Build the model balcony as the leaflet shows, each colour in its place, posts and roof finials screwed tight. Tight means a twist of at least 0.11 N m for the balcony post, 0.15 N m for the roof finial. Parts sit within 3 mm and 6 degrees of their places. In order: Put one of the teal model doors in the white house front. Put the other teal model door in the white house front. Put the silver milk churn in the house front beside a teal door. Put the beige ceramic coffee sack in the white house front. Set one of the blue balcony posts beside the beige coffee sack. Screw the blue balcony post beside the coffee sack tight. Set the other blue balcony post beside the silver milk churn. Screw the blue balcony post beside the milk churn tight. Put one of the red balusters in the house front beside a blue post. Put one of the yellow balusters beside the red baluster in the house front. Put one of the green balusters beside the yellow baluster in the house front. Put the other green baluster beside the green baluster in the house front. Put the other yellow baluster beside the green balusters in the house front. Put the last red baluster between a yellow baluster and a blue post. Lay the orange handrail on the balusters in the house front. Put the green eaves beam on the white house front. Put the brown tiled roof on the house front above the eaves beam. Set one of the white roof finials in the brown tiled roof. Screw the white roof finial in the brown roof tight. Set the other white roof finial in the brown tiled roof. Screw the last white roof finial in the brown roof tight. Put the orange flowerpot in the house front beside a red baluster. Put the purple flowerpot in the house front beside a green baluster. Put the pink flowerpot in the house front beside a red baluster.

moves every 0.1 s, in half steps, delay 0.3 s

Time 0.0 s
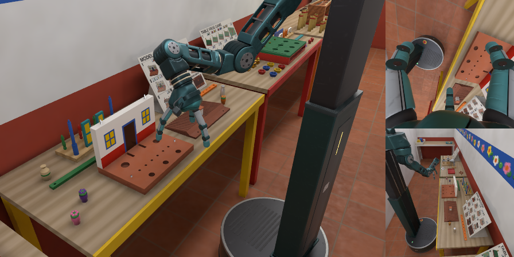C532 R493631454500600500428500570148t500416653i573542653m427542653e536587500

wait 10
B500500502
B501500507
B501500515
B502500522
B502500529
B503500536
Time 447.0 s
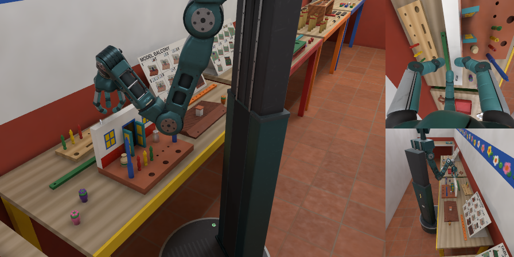C532 R421635503488598514533517407024t500480653i517510652m482510652e481630474

R429536515496488496500
R431538517496488498500
R432538519496488498500
R432538519496486500500
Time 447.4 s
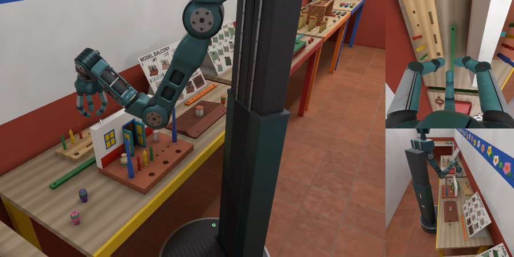C532 R405641506493599509543511411024t500480653i517510652m482510652e470626477

R432540519496486500500
R432540519498486500500
R432538519498486502500
R433540515498486500500
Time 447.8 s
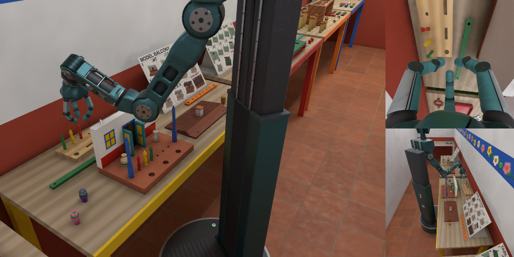C532 R392648510495600506551508414024t500480653i518510652m482510652e462621480

R443544512498486498500
R453546509496486498500
R467548507496488496500
R479548506498490496500
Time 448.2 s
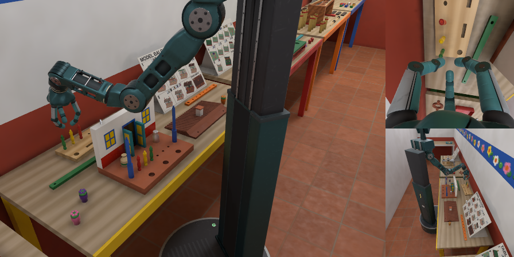C532 R375658514496600503561505421024t500480653i518510652m482510652e453614484

R490546503498494498500
R496542500498498498500
R500534498
R500522498
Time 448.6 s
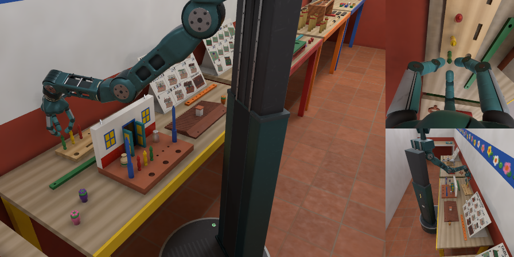C532 R369668515500600500568500427024t500480653i518510652m482510652e445607487

R500512498
hold
hold
Rt500503500i498499500m502499500
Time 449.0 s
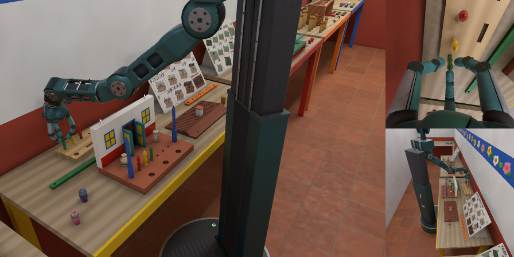C532 R368675515501600500568499427024t500480653i518510652m482510652e443605487

Rt500505500i496498500m504498500
Rt500505500
Rt500505500i496498500m504498500
Rt500505500i496498500m504498500
Rt500505500i496498500m504498500
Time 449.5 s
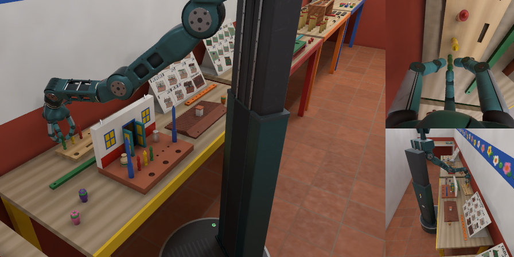C532 R368675515501600500568499427018t500483653i515509652m484509652e443604487

Rt500506500i496498500m504498500
Rt500503498i497498498m503498498
Rt500506496i491495495m509495495
Rt500510493i487492491m514492491
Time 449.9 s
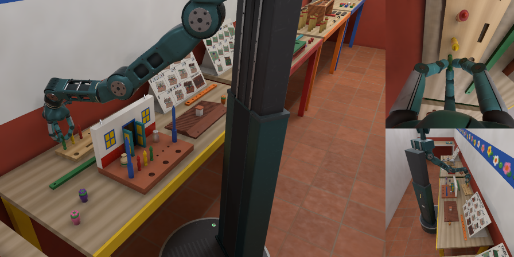C532 R368675515501600500568499427010t500488653i512507653m488507653e443605487

Rt500511494
hold
Rt500510495
hold
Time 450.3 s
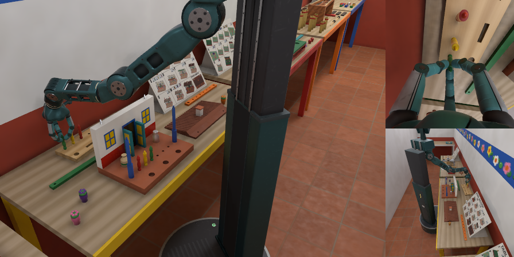C532 R368675515501600500568499427008t500489652i511506652m489507652e443605487

hold
R500492500
R502484500
R504472500
R504462500502500502500
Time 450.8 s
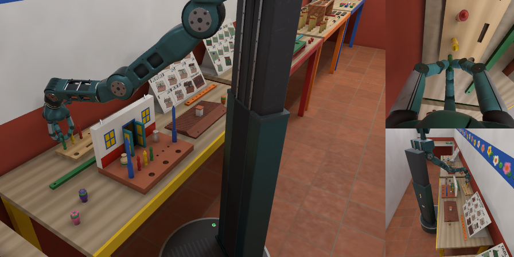C532 R368675515501600500568499427007t500489652i511506652m489507652e443605487

R506456499506502503500
R512454497508504503500
R524450496508508503500
R535448492510510503500
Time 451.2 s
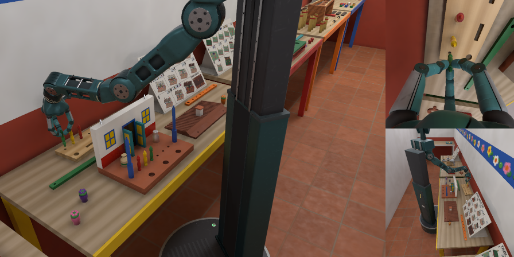C532 R369669515500600500568500427007t500489652i511506652m489507652e445607487

R545450489510510503500
R553452489510512501500
R559456490510514501500
R561460490510512499500
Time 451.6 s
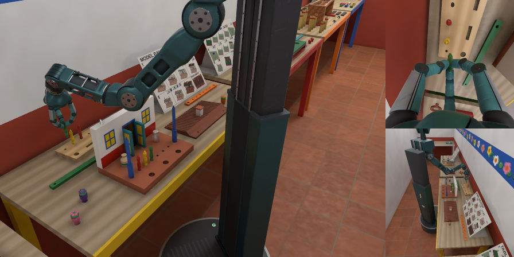C532 R375657514496600509563509423007t500489652i511506652m489507652e451613483

R561462488510512499500
R561462488510512499500
R563460486512512499500
R563460486512510499500
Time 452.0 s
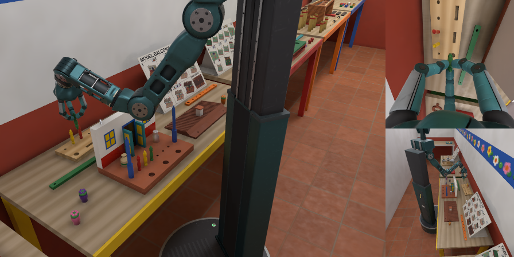C532 R388647512496599516556516419007t500489652i511506652m489507652e459619480

R561458486512508499500
R561456486512508499500
R561454486512508499500
R561456486512508499500
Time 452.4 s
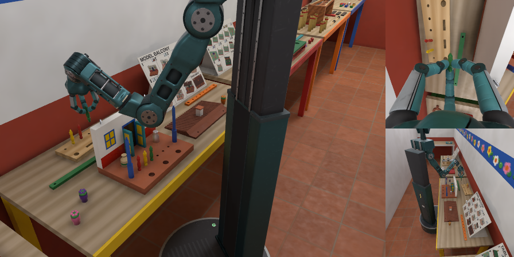C532 R400639510496597524550523416007t500489652i511506652m489507652e465624476

R563460486510510499500
R565464486510510501500
R569470485508510501500
R571480487506510501500
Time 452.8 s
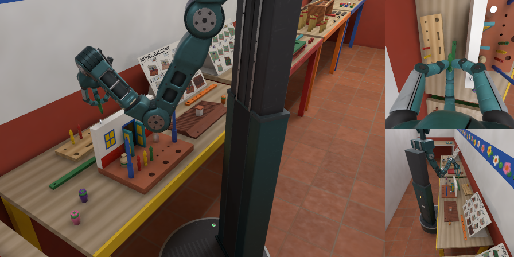C532 R415629506497594533544531416007t500489652i511506651m489507652e470626472

R571494491504512502500
R570508493502514504500
R564526496498516504500
R556544498494516505500
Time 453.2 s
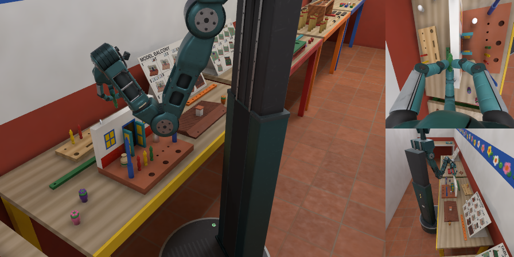C532 R430623504497592539536537414007t500489652i511506651m489507652e476629470

R550556501490516505500
R544562502488516503500
R542564502488518503500
R540564502486520503500
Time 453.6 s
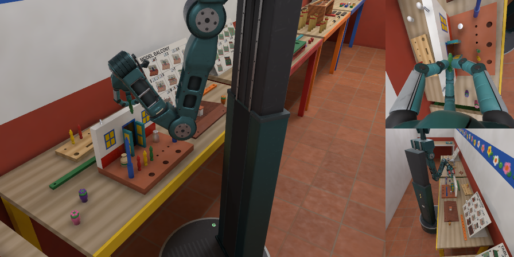C532 R443628503498593537526537411007t500489652i511506651m489507652e490633470

R540562500484520504500
R540562500484520504500
R538562498482524504500
R536560496480526502500i488494494
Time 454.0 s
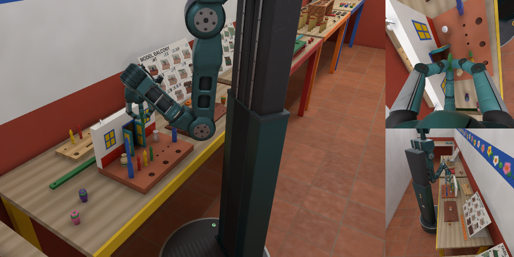C532 R453644503500596527511527404007t500489652i511506651m489507652e505634472

R532554495480524502500
R526548495480522502500
R516540496484518502500
R508532499488516499500
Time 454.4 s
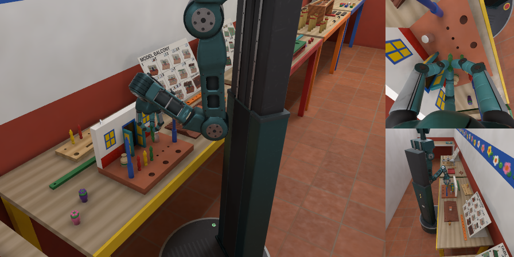C532 R462658502501599513493513401007t500490652i511506652m489507652e517634471

R504524500492510499500
R502518500494506501500
R500512498
R500504500
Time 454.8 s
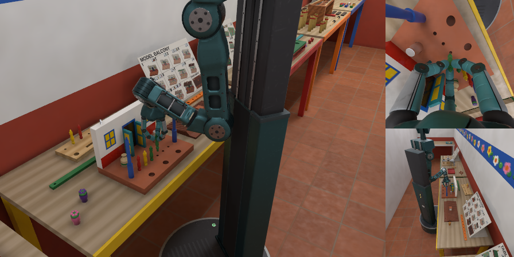C532 R465666501502600502479502402007t500490652i511506652m489507652e520633469

hold
hold
R500502498
R498506498
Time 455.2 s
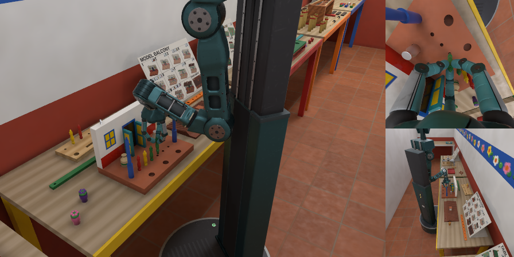C532 R465668501501600500478500403007t500490652i511506652m489507652e520633468

R498508500
R500508500t500509495i488494493m514492491
R500504500
hold
hold
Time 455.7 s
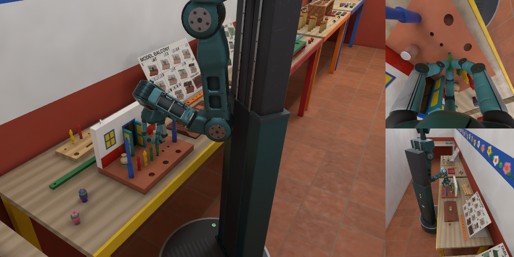C532 R465669501501600500478500402007t500490652i511506652m489507652e520633468

hold
hold
R500500502
hold
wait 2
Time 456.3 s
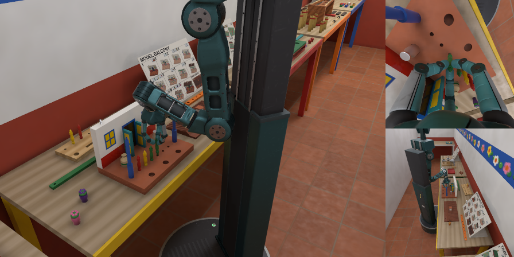C532 R465670501501600500478500402007t500489652i511506652m489506652e521633468

hold
R502502498
hold
R500504500
R500504500
R500504500
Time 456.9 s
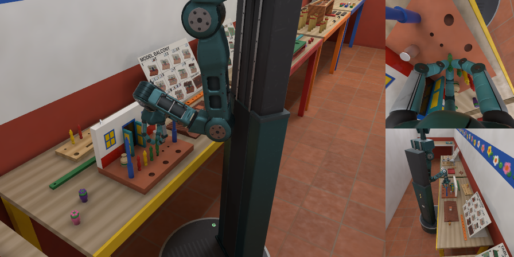C532 R465670501501600500478500402007t500489652i511506652m489506652e521633468

R500504500
R500504500
R500504500
R500504500
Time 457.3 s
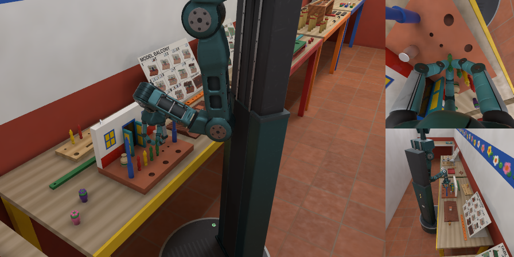C532 R465671501501600500478500402007t500489652i511506652m489506652e521633468

R500506500
R500506500
R500506500
R500504500
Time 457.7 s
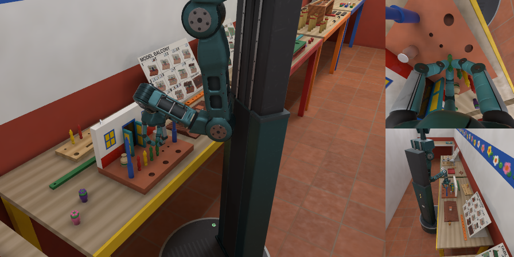C532 R465672501501600500478500402007t500489652i511506652m489506652e521633468

R500504500
R500504500
R500506500
R500506500
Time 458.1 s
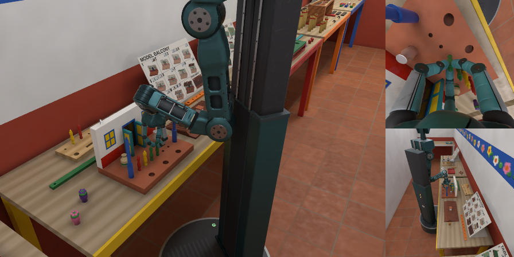C532 R465673501501600500478500402007t500489652i511506652m489506652e522633468

R500506500
R500500500
hold
hold
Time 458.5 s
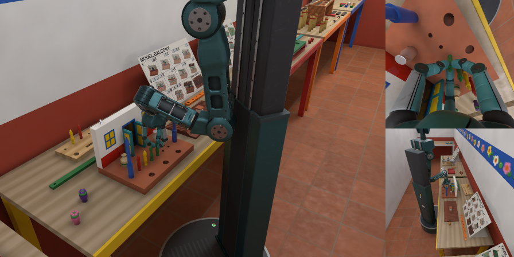C532 R465674501501600500478500402007t500489652i511506651m489506651e522633468

R500500500
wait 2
Rt500505498i494497497m507496497
Rt500501500i499500500m501500500
Rt500499500i501500500m499500500
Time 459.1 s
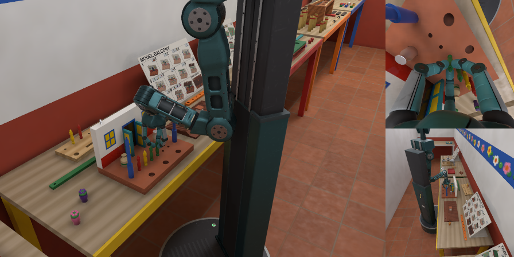C532 R465674501501600500478500402007t500489652i511506651m489506651e522633468

Rt500498500i501501500m499501500
Rt500498499i502501499m499501499
Rt500497499i502501499m498501499
Ri502501500
Rt500497500m498501500
Rt500497501m499501501
Ri501501501
